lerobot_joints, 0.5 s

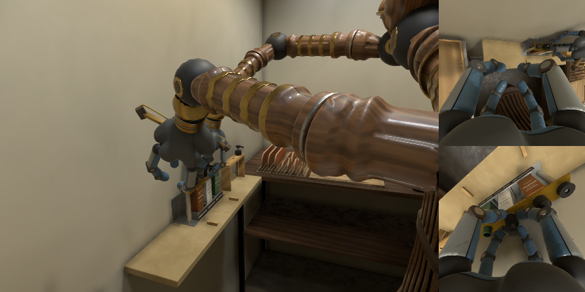R joints 19 96 -115 98 -104 62 -109, 711 4 158, 25 0 -97, 94 23 24, 40, tips 0 -30 179, 29 1 179, 0 30 179, -30 0 179. L joints 95 75 -91 129 -96 61 -11, 582 376 297, 46 -41 -79, 59 -52 61, 43, tips 0 31 179, 31 0 179, 0 -31 179, -31 0 179. Torso joints 456. Base. Camera 201 961 552, 40 -88 -27, -91 -41 -4
{"right_j1.pos": 19.4, "right_j2.pos": 95.7, "right_j3.pos": -115.1, "right_j4.pos": 98.4, "right_j5.pos": -103.7, "right_j6.pos": 61.8, "right_j7.pos": -108.7, "right_grip.pos": 20, "right_thumb_x.pos": 0.0, "right_thumb_y.pos": -29.9, "right_thumb_z.pos": 179.2, "right_index_x.pos": 28.9, "right_index_y.pos": 0.6, "right_index_z.pos": 179.1, "right_middle_x.pos": 0.1, "right_middle_y.pos": 29.8, "right_middle_z.pos": 178.9, "right_ring_x.pos": -29.8, "right_ring_y.pos": -0.1, "right_ring_z.pos": 178.7, "left_j1.pos": 95.3, "left_j2.pos": 75.2, "left_j3.pos": -90.7, "left_j4.pos": 128.7, "left_j5.pos": -95.6, "left_j6.pos": 61.1, "left_j7.pos": -10.5, "left_grip.pos": 22, "left_thumb_x.pos": 0.0, "left_thumb_y.pos": 30.9, "left_thumb_z.pos": 179.2, "left_index_x.pos": 31.3, "left_index_y.pos": 0.1, "left_index_z.pos": 179.3, "left_middle_x.pos": 0.0, "left_middle_y.pos": -31.3, "left_middle_z.pos": 179.2, "left_ring_x.pos": -31.2, "left_ring_y.pos": -0.1, "left_ring_z.pos": 179.0, "t1.pos": 456.2, "forward.pos": 0.0, "left.pos": 0.0, "turn_left.pos": 0.0}

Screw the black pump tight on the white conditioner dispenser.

{"right_j1.pos": 18.2, "right_j2.pos": 97.5, "right_j3.pos": -117.2, "right_j4.pos": 97.9, "right_j5.pos": -101.4, "right_j6.pos": 59.8, "right_j7.pos": -117.8, "right_grip.pos": 7, "right_thumb_x.pos": 0.0, "right_thumb_y.pos": -17.3, "right_thumb_z.pos": 175.2, "right_index_x.pos": 12.8, "right_index_y.pos": 0.1, "right_index_z.pos": 172.9, "right_middle_x.pos": -0.1, "right_middle_y.pos": 13.6, "right_middle_z.pos": 173.1, "right_ring_x.pos": -14.1, "right_ring_y.pos": -0.1, "right_ring_z.pos": 173.0, "left_j1.pos": 95.3, "left_j2.pos": 75.3, "left_j3.pos": -90.6, "left_j4.pos": 128.7, "left_j5.pos": -95.6, "left_j6.pos": 61.2, "left_j7.pos": -10.4, "left_grip.pos": 22, "left_thumb_x.pos": 0.0, "left_thumb_y.pos": 31.0, "left_thumb_z.pos": 179.2, "left_index_x.pos": 31.6, "left_index_y.pos": 0.2, "left_index_z.pos": 179.4, "left_middle_x.pos": 0.1, "left_middle_y.pos": -31.6, "left_middle_z.pos": 179.3, "left_ring_x.pos": -30.9, "left_ring_y.pos": -0.4, "left_ring_z.pos": 178.9, "t1.pos": 455.3, "forward.pos": 0.0, "left.pos": 0.1, "turn_left.pos": 0.0}
